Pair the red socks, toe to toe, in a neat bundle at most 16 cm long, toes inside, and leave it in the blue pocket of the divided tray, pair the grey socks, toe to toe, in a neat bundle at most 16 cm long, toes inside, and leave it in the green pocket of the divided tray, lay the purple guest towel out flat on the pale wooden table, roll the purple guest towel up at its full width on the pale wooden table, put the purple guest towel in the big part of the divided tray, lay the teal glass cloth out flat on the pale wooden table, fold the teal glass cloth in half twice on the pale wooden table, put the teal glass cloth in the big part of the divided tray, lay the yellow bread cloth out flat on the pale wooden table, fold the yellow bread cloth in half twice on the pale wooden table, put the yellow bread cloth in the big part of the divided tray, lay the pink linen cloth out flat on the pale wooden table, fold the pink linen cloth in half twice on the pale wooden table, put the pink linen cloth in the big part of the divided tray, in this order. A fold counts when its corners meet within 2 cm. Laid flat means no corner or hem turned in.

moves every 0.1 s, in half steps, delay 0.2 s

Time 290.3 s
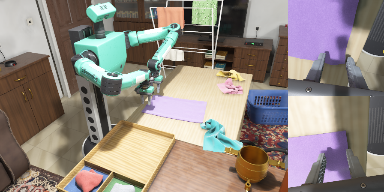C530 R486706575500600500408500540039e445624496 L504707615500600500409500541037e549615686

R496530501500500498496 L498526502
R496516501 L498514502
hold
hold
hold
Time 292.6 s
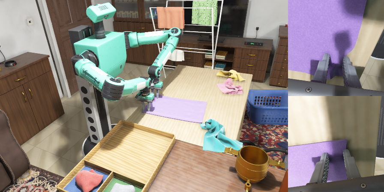C530 R485716574500600500408500540024e446629497 L504716615500600500408500540025e549620685

R505504497500500500496 L506504499500500498495
R505504497 L506504499
R503504497498500500493 L506502499500500500495
R505504497 L505502497
R505504497500500500497 L505504497500500500496
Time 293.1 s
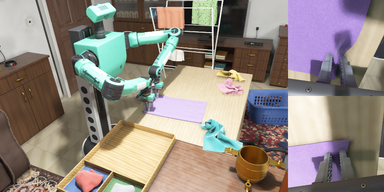C530 R487716573500600500408500540010e446629497 L506716615500600500409500540010e549620685

R505502497 L506504499
R505504497 L506502499
R505504497 L508504498
hold
L502502500500498500490
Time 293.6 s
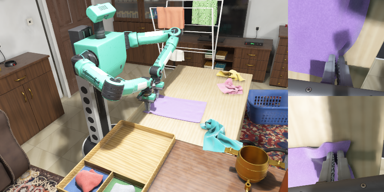C530 R488716573500600500408500540007e446629497 L507716614500600500409500541005e549620685

R502502498
hold
hold
hold
R500496500501502504500 L502494500503502503500
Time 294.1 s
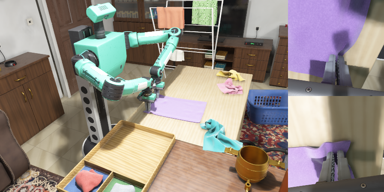C530 R488716573500600500408500540007e446628497 L507716614500600500408500540004e549620686

R502486498504502509500 L502482500504502509500
R503474497506502517500 L504470499505502515500
R505466495509500521495 L504462501509500521500
R507462496512500526500 L508462498512500528500
R509464496513500530500 L511466496515500532500
R513470495513500534500 L517474492515500532500
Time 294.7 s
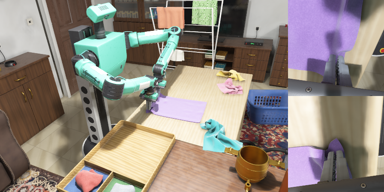C530 R490710572488599505409486540002e446626497 L509710614488599505409487540004e549618689

R517478494513500534500 L521482491513500532500
R521490493515500532500 L522492489513500534500e501524484
R523500491515500532500e530522524 L524500489515500532500
R524508489515500532500e533528530 L522506489515500532500
R526510488513500530500e519516521 L522508489513500530500e500544469
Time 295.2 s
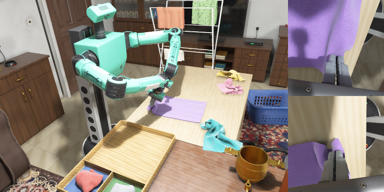C530 R494705570460590517418456536002e452630501 L514706612459590517418456537003e549622686

R523522491512500526500e532540534 L521520491512500526500e500554469
R521520491509500523500 L520522490509500523500e496548464
R515518495506500519500 L515520493508500517500
R507516496505500513500 L507516494504500511500
R502508500 L503506497503500505500
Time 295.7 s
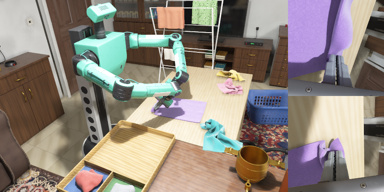C530 R501709567440575527431434531002e459638509 L520710608439575526432434531003e549632679

L500502500
R498500500
hold
R500500500 L500498500
R505500497 L506498499
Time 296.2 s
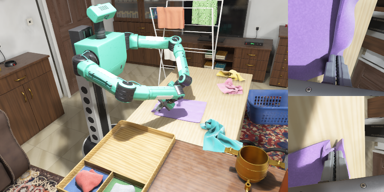C530 R502711567437573528434431529002e460640510 L521711608437572528434431529003e548634678

R513500493 L511498496
R519498492500500502500 L517500492
R521498491500500502514 L519500492500500502515
R519496492500500500508 L517498492500500502508
R515494495500500500513 L515496495500500500503
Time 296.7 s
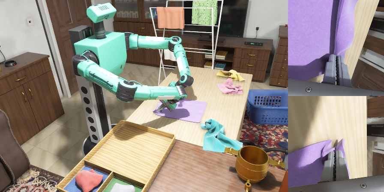C530 R506711565436572528434430529002e462640512 L524711607436572528434431529012e548635676

R517496492 L517494494
R522496489 L523494491
R528496486 L528494488
R532494485500500498507 L532494485500500498507e496498472
R526490486496500493500 L526490486497500495500
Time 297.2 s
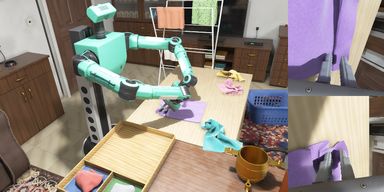C530 R512710563436572528435430529015e465640515 L530710604436572528434430529015e548635673

R518482490493500487509 L518482490494500489509
R511460494490498480500 L511460494491500477500
R508442498488500472506 L507442496487500470506
R506440499487500466500 L504442499485500466500e505438534
R500452502487500466503 L502454502485500466500e502442530
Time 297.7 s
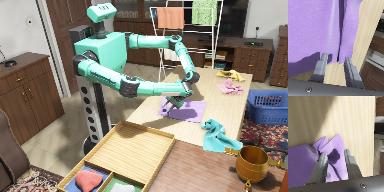C530 R517703560447581523426442533037e463633513 L536703602447582523425442533037e548627675

R493462508485500466500 L497462507487500468500
R485470515485500468500e472456473 L491468514487500468505
R476470523487500468500e473454477 L481470525485500466500
R469470529487500466505 L472472533485500466500
R461476537487500466500 L463478539485500468500
